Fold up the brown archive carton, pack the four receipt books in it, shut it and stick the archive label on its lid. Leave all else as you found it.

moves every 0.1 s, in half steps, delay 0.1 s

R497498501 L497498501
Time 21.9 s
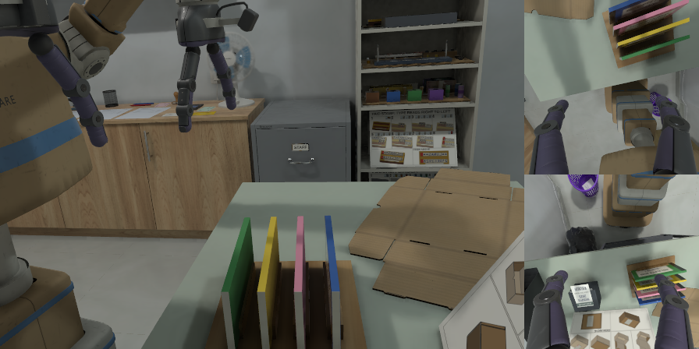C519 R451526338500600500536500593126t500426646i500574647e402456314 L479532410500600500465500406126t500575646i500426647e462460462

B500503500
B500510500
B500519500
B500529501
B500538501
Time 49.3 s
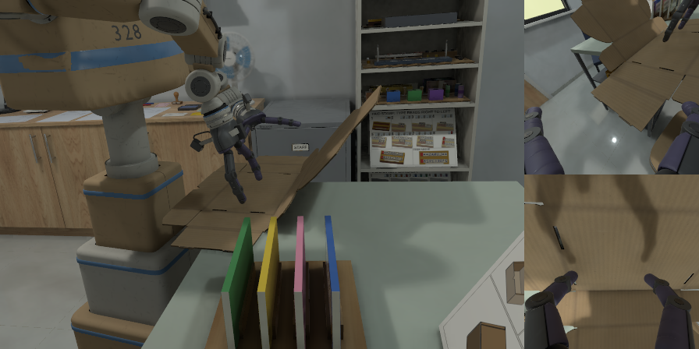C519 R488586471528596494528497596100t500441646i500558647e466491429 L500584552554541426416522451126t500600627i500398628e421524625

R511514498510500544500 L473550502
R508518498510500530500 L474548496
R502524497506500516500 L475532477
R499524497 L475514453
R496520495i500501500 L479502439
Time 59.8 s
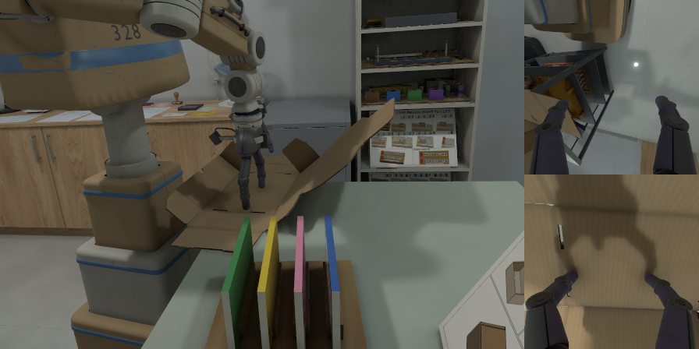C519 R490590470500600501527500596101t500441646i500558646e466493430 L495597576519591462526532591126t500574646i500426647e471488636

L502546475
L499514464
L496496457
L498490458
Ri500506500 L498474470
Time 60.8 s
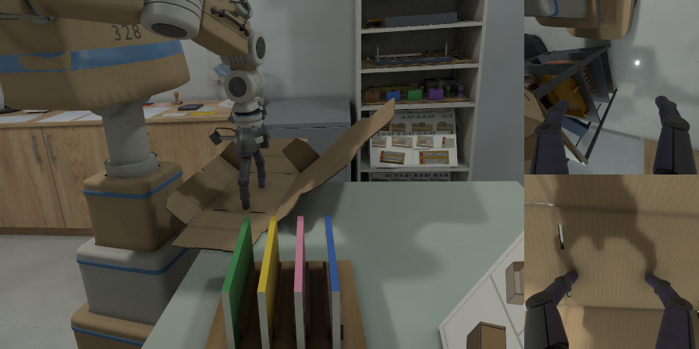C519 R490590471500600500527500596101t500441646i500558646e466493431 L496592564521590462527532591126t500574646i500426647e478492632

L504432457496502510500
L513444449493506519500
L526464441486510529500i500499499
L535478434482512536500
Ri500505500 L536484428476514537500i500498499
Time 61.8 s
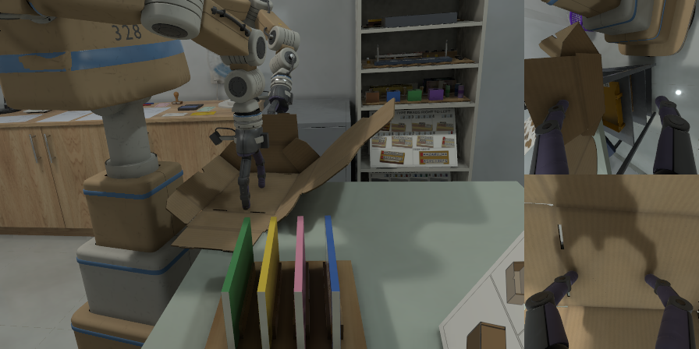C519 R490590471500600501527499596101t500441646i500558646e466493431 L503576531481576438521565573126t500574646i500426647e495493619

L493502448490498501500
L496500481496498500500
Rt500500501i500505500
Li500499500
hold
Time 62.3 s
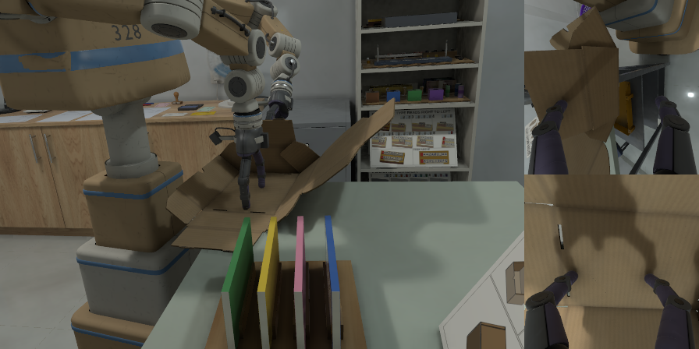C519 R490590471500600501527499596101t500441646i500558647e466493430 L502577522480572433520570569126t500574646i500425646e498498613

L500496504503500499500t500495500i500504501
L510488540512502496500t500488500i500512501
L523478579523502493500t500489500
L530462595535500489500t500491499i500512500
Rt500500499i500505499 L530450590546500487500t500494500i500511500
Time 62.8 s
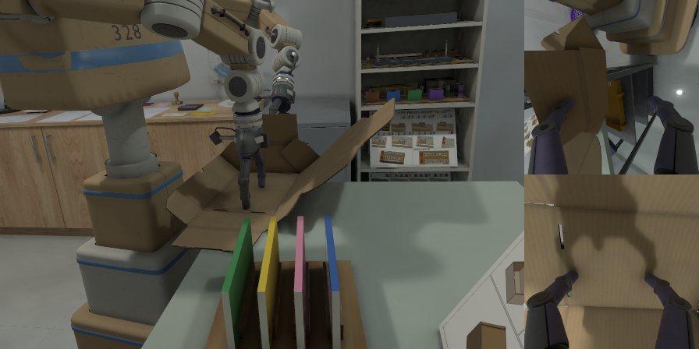C519 R490590471500600501527499596101t500441647i500558647e466493431 L506575533483579441522561576110t500563646i500436647e496494617

L525438580555500485500t500495500i500511500e519438488
L519432567561496487500t500495500i500511500
L506446520549478498500t500494500i500511500
Rt500500501 L494468472532456509500t500493500i500511500
Ri500503501 L487480446524444515500t500492500i500511500e553472417
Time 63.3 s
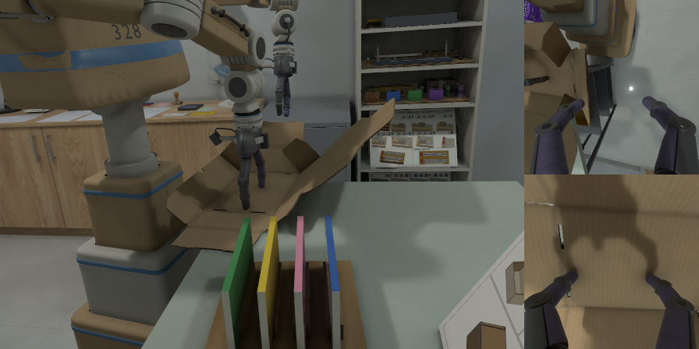C519 R490590470500600501527499596101t500442645i500559646e466493431 L510561548492597478516523596084t500554646i500453647e500480614

L484484443521440516500t500492500i500504500e546466416
L484484443520440517500t500492500i500504500e537462412
L484486440517440518500t500492500e529472417
L483494437511442516500t500501500i500506499
Ri500503501 L482500432504440517500t500488498i500524495
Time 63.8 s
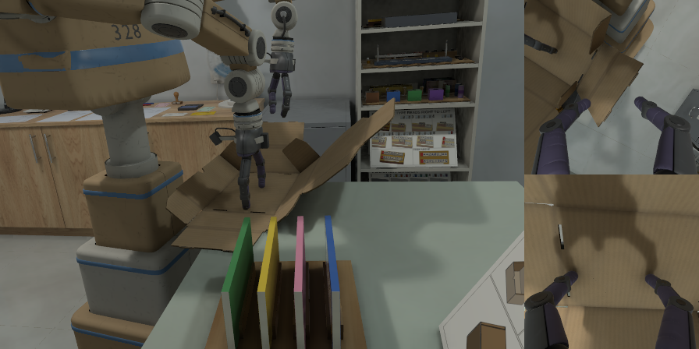C519 R490590470500600501527499596101t500441646i500559646e466493431 L507558533486598489462505592064t500542646i500461647e511472592

Rt500501501 L481508429494440517500t500495499i500507499
L481512429486440517500t500497500i500494501
L481514426482440517500t500503501i500487502
L480518423482438517500
L482530420480440513500
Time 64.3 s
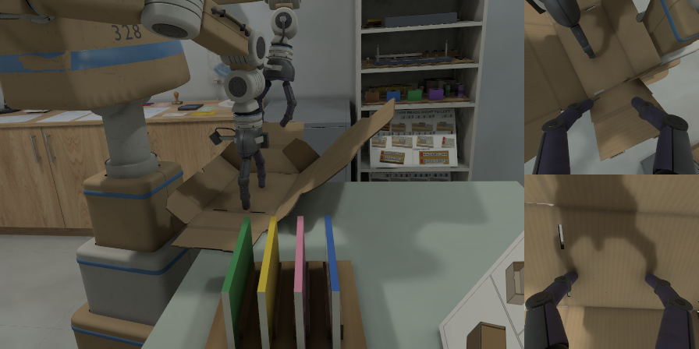C519 R490590471500600501527499596101t500441646i500559646e466493431 L502561514480594473420500560057t500538646i500464647e514479584

Rt500501501i500502501 L482546417477442509500
L481564426482460505500
L480574442489480502500
L482582453
L485580464
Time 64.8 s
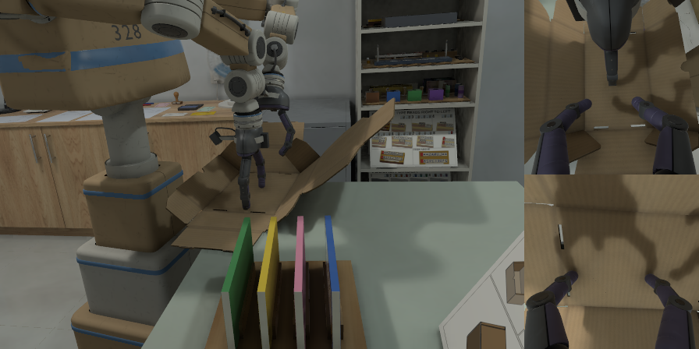C519 R490590471500600501527500596101t500441646i500559647e466493431 L497576495486588456404499529059t500538646i500462646e513496579

L491568480
L496554495
L500540500
L500532500e496514495
L499520502
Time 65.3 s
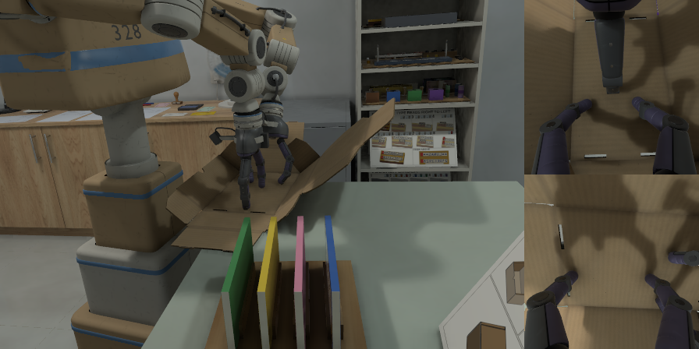C519 R490590471500600501527500596101t500441646i500558647e466493431 L496590491486588454404500529059t500539646i500463646e510507573

hold
Rt500501500
Ri500501500 Li500498502
R495512497t500506500i500495500 Lt500498501
R500482500t500512500i500488500e503482507 Li500497502
R500450496e505460496
R484436461t500508500i500488500 L496520502
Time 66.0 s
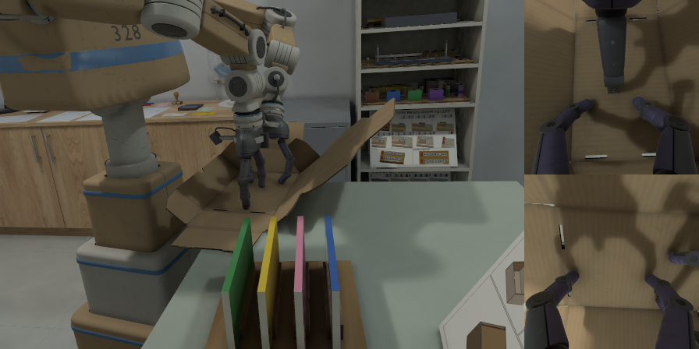C519 R490589470499600500527500596093t500446646i500555646e466492431 L497590491486588454404500529060t500540646i500464646e511506573

R462448421t500504500i500488500 Li500495503
R450464400500504500500t500503500i500495500 L496520502t500496501
R449472401502508501500t500505500i500495500 Li500495503
R460484425507530507500t500502500i500499500 Lt500496500i500494502
R473496450514552511500t500511499i500477496 Li500494502
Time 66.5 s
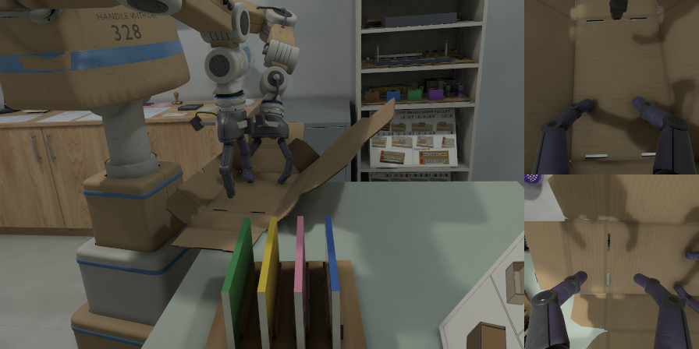C519 R482578453500600500530500596069t500456646i500541647e462483410 L497590491486588454404500529059t500540646i500464646e510506574

R481504462517562514500t500504500i500498500e463516436 Lt500496500
R484506466517564514500t500514498i500483497e459514438 Li500493502
R481506467517566514500t500498500i500509501e457520442
R480506468519564512500e447520438 Lt500496500
R482504469519564512500t500494501
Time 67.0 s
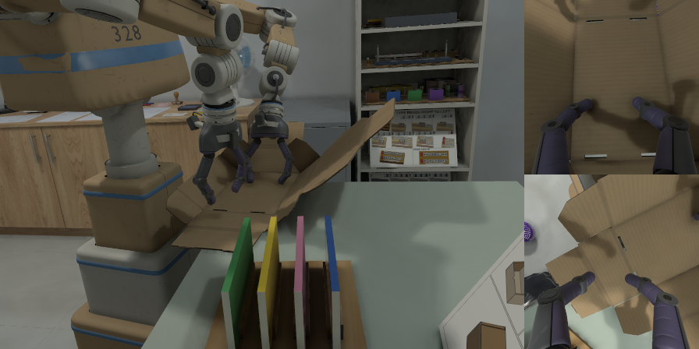C519 R476578443494598516574494566043t500468645i500527645e451487393 L496590491486588454404500528059t500539646i500463646e511507574

R480508468519564512500i500505501 Li500492502
R480506468519564512500 Lt500496500
R479506470519564512500
R475506472520564510500 Li500492502
R467508477522564507500
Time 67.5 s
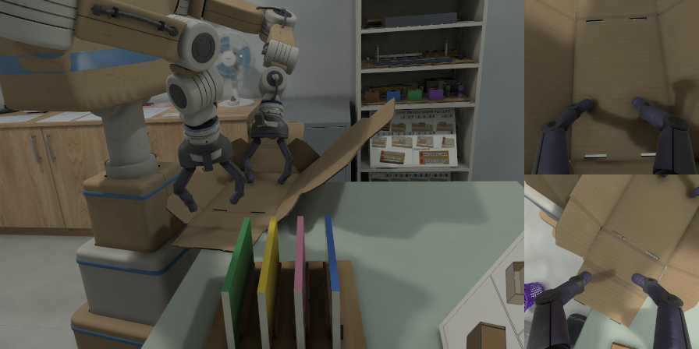C519 R472580435499594535599496514060t500462646i500538647e435493379 L496590491487588454404500528059t500539646i500463646e510507574

R445514489524562499500 Lt500495500i500491502
R423516501528560494500
R410516507530560490500
R415514510529558488500
R449516536518536490500e430510498 Lt500496501i500491502
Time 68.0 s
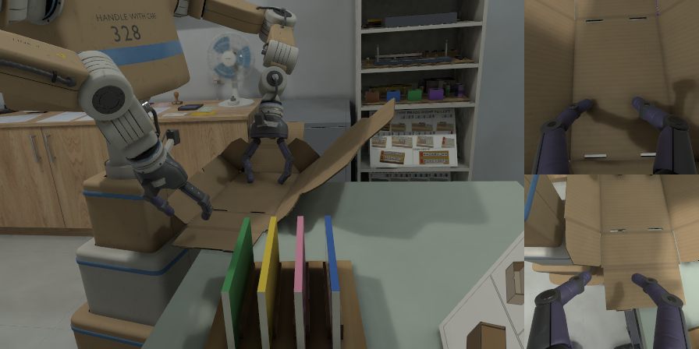C519 R457584433523584550591500458060t500462646i500538647e403499368 L496590491487588454404500528059t500539646i500463646e510507574

R487520558508514495500
R534512540
R564498503
R577480490
R577472502
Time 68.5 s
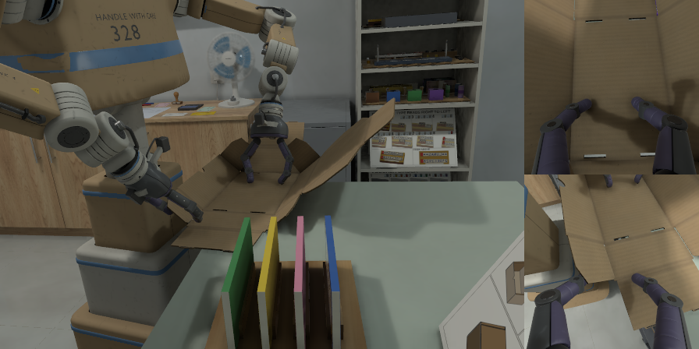C519 R457587440535578551583500444060t500461646i500538647e401503369 L496590491486588454404500529059t500538646i500462647e511506574

R567466526
R554466549 Lt500497500
R537476569 Li500491502
R521488582
R507506583e558526535
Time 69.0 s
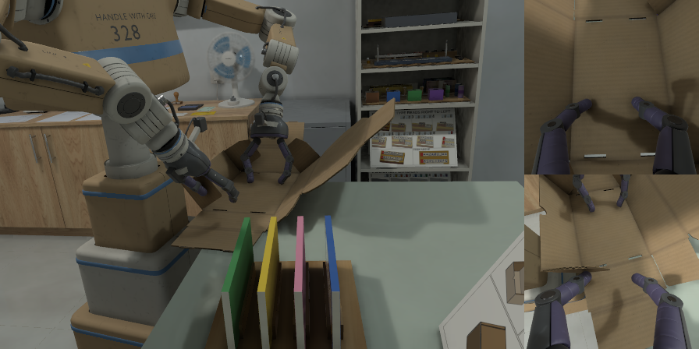C519 R473580448535578552583500444060t500462646i500538647e416504372 L496590491486588454404500528059t500538646i500463647e510506574

R498520574t500499500 Li500490502
R486534560
R482532536
R501498491
R524462447t500498500
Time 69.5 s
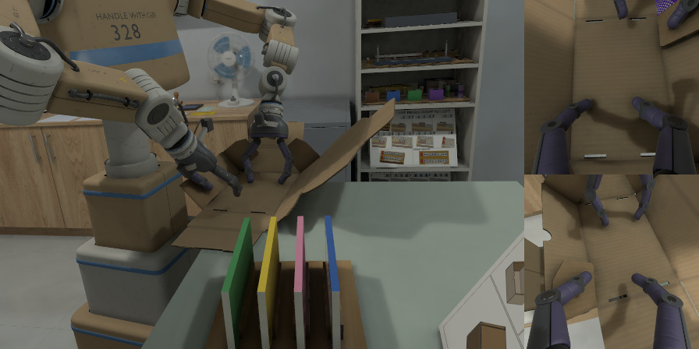C519 R472585465534579552583500444059t500462646i500538647e425513380 L496590491487588454404500528059t500538646i500463647e510506574

R528454416 Lt500497500i500489501
R519466410t500499500
R509482442
R503492476t500501500
hold
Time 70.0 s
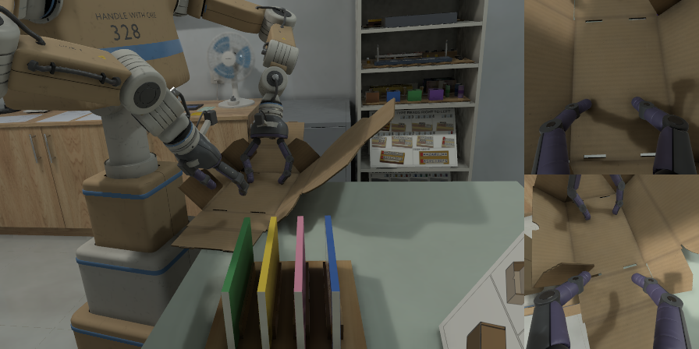C519 R477578448535578552583500444061t500461646i500538647e419503373 L496590491486588454404500528059t500538646i500462646e510506574

hold
Lt500498500
hold
Li500489502
Lt500498501
R499498502
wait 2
R506500468492492502500
R513502439480480502500 Li500489503
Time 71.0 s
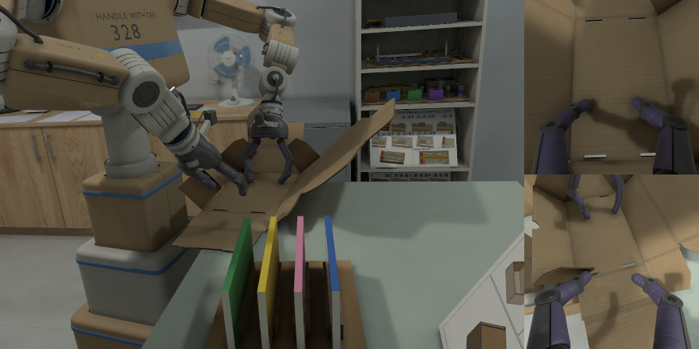C519 R477578447535578551583500444060t500462646i500538647e418503373 L496590491486588454404500529059t500538646i500462646e510506574

R518504435467466500500e540460504
R514506456458456502500
R513508465451450502500
R510508469450448501500 Li500488502
R509508468448448500500
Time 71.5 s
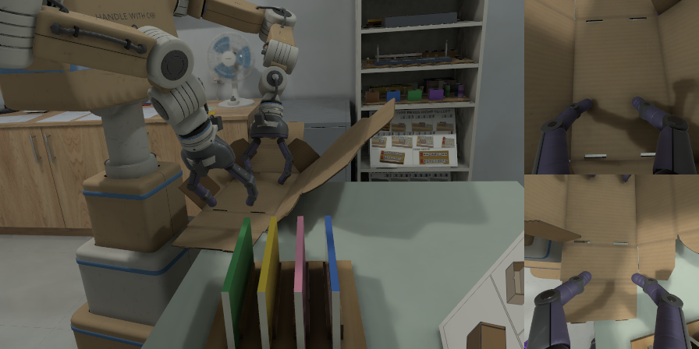C519 R480580434520591535596489473060t500462646i500538647e429495375 L496590491487588454404500528059t500539646i500463647e510506574

R513508465450450501500
R538518463454448497500 Li500487502
R567528458461446494500
R586530455468446491500e554496556
R590524460474452496500 Li500487501
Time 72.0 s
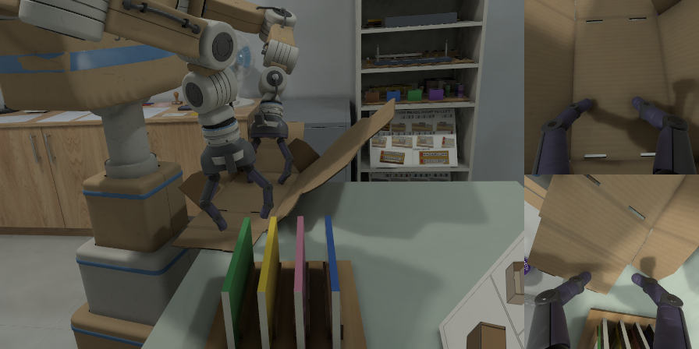C519 R488585424513599504596486525060t500462646i500538647e446491387 L496590491487588454404500528059t500539646i500463647e510506574

R572516484488468511500
R544510514502486530500e564500600 Lt500498500
R523504531510498540500e566502627 Li500487501
R491494532511508542500e550514622
R452488534511514545500e529522599
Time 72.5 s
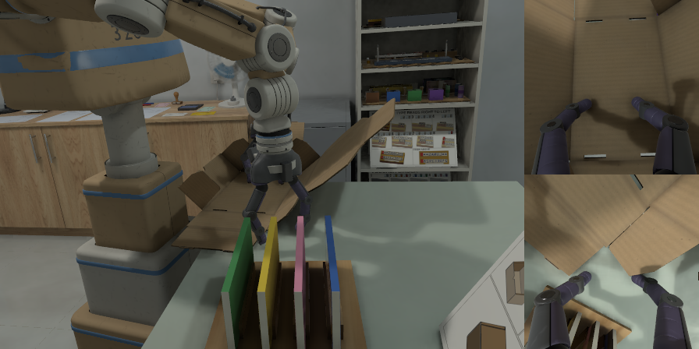C519 R503590421497600501588503548060t500462646i500538647e461491409 L496590491486588454404500528059t500538646i500462646e510506574

R428482535508512531500 Li500486502
R425474535
R439472537502496489500 Lt500499501
R457476541504490472500
R468476546505488463500
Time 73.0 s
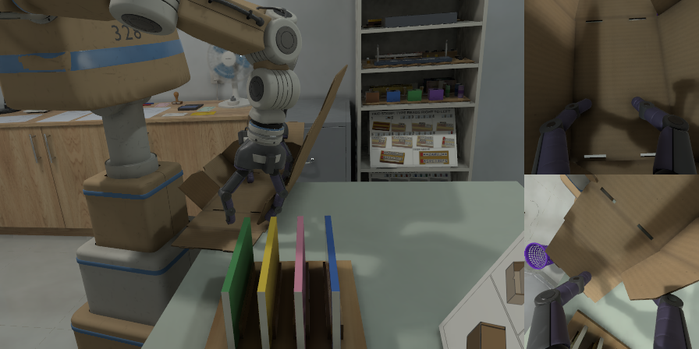C519 R488585431478597507589517543060t500462646i500538647e460490408 L496590491487588454404500528059t500538646i500462646e510506574

R486482560505492458500
R507490575506498454500
R525504580506500461500i500501499
R537516576506500473500
R546528558502500489500
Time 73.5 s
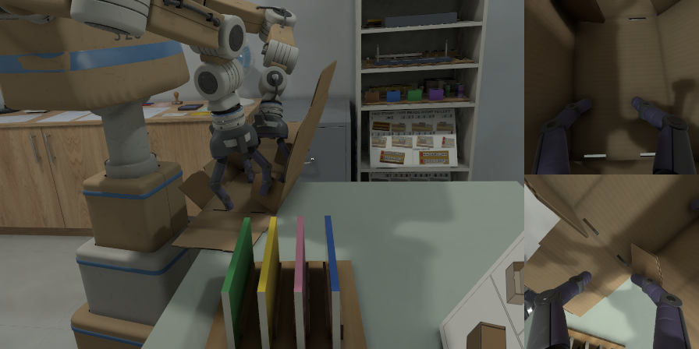C519 R488582447514599510587483547059t500462646i500537647e454491398 L496590491486588454404500529059t500538646i500462647e510506574

R545532538500500500500i500502500
R511506509 Lt500500501
R464472482500500496500
R434456451i500502501
R426464429502500497500 Lt500501500
